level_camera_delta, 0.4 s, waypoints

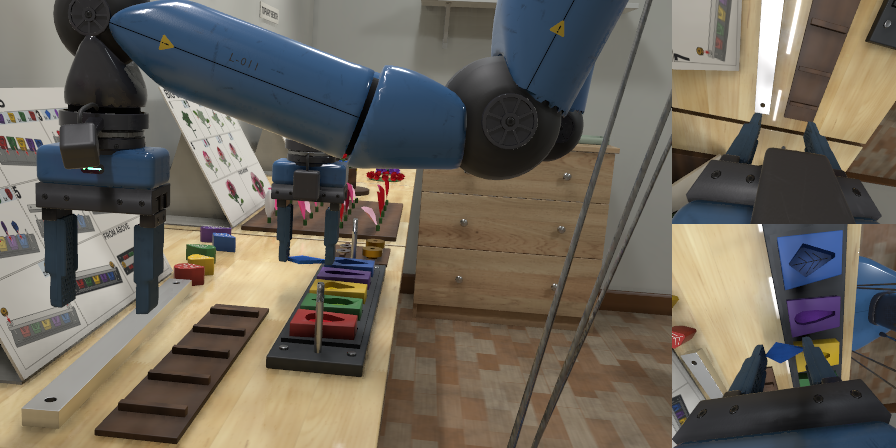R -27 230 981, 0 100 -1, 99 0 -11, 50. L -184 186 609, 0 100 0, 100 0 -9, 62. Camera 1016, 1 19 98, 100 -5 0

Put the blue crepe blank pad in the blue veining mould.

R534501553500501500498
